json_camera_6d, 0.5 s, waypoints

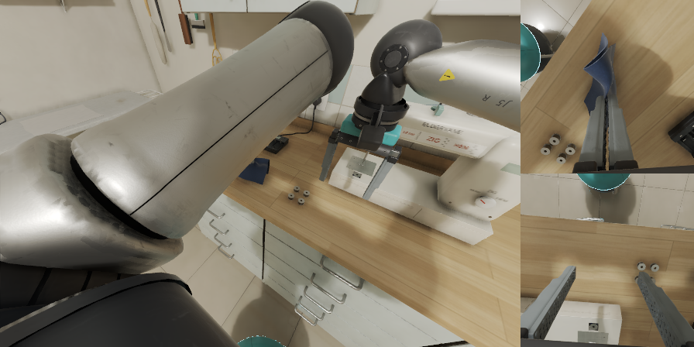R 178 21 377, 0 74 67, -81 -39 43, 80. L -30 -50 593, 0 74 67, -18 -66 73, 2. Camera 1307, 0 -74 -67
{"right": {"position": [0.178, 0.021, 0.377], "rotation": [-0.581, 0.548, -0.602, -0.814, -0.391, 0.429], "gripper": 0.080}, "left": {"position": [-0.030, -0.050, 0.593], "rotation": [-0.984, 0.118, -0.133, -0.178, -0.662, 0.728], "gripper": 0.002}}

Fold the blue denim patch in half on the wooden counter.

{"right": {"position": [0.178, 0.022, 0.377], "rotation": [-0.581, 0.548, -0.602, -0.814, -0.391, 0.429], "gripper": 0.080}, "left": {"position": [-0.058, -0.035, 0.561], "rotation": [-0.898, -0.301, 0.321, 0.440, -0.602, 0.667], "gripper": 0.000}}
